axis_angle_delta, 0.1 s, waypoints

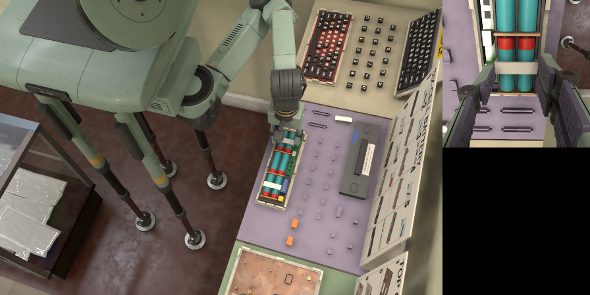R 488 -2 865, 0 0 -100, -100 0 0, 46. Camera 655 -615 1991, -26 41 -87, 94 32 -12

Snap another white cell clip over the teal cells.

position: 0.0 0.0 0.0; rotation: -0.10 0.23 -0.97 0.5; gripper: 6.0
